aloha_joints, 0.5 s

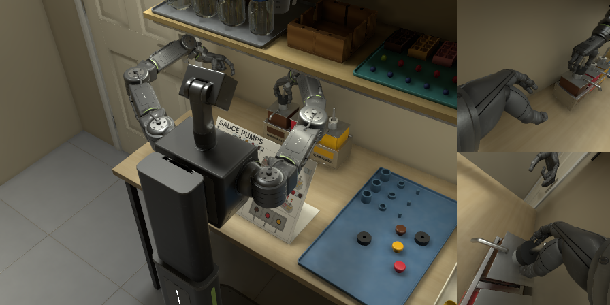R joints 90 -4 -81 39 104 -65 -37, 627 109 201, 0 0 -100, 26 97 0, 53, tips 13 6 104, 20 72 105, 5 72 105, -8 34 55, -18 33 50. L joints 99 66 -98 67 139 -63 -11, 581 359 243, -16 -62 -76, -97 25 0, 49, tips 13 -8 104, 20 -70 106, 5 -70 106, -8 -34 55, -18 -33 50. Torso joints 736. Base. Camera -767 -805 1391, 56 50 -66, 62 -78 -6
[1.725, 1.146, -1.715, 1.173, 2.434, -1.096, -0.192, 0.61, 0.013, -0.008, 0.104, 0.020, -0.070, 0.106, 0.005, -0.070, 0.106, -0.008, -0.034, 0.055, -0.018, -0.033, 0.050, 1.578, -0.062, -1.409, 0.677, 1.818, -1.137, -0.640, 0.66, 0.013, 0.006, 0.104, 0.020, 0.072, 0.105, 0.005, 0.072, 0.105, -0.008, 0.034, 0.055, -0.018, 0.033, 0.050, 0.736, 0.000, 0.000, 0.000]

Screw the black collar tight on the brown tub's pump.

[1.722, 1.146, -1.716, 1.174, 2.434, -1.093, -0.193, 0.61, 0.013, -0.008, 0.105, 0.020, -0.070, 0.106, 0.005, -0.070, 0.105, -0.008, -0.034, 0.055, -0.018, -0.032, 0.050, 1.577, -0.069, -1.405, 0.654, 1.829, -1.151, -0.683, 0.56, 0.013, 0.012, 0.104, 0.020, 0.067, 0.105, 0.005, 0.067, 0.105, -0.008, 0.034, 0.055, -0.018, 0.033, 0.050, 0.737, 0.000, 0.000, 0.000]
